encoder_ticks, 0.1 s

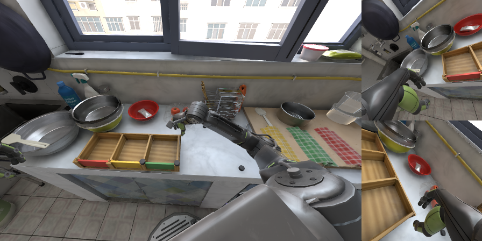R joints 33 42 -34 122 34 -89 41, 467 -198 134, 0 1 -100, 100 9 0, 38, tips 15 20 124, 24 73 125, 7 73 125, -10 41 65, -21 39 60. L joints 104 82 -98 116 71 -65 40, 464 373 242, 0 0 -100, -100 -3 0, 34, tips 15 -22 125, 24 -71 126, 6 -71 126, -10 -40 66, -21 -39 60. Torso joints 422. Base. Head -25 45. Camera 96 -33 614, 64 -30 -71, -42 -91 0
2425,2530,1663,3437,2433,1034,2515,38,15,20,124,24,73,125,7,73,125,-10,41,65,-21,39,60,3230,2979,936,3365,2860,1311,2504,34,15,-22,125,24,-71,126,6,-71,126,-10,-40,66,-21,-39,60,422,0,0,2048,1765,2560

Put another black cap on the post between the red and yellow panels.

2410,2533,1676,3427,2387,1006,2581,38,15,20,124,24,73,125,7,73,125,-10,41,66,-21,39,60,3231,2978,936,3365,2860,1311,2504,34,15,-22,125,24,-70,126,6,-71,126,-10,-40,66,-21,-39,60,422,0,0,2048,1765,2560
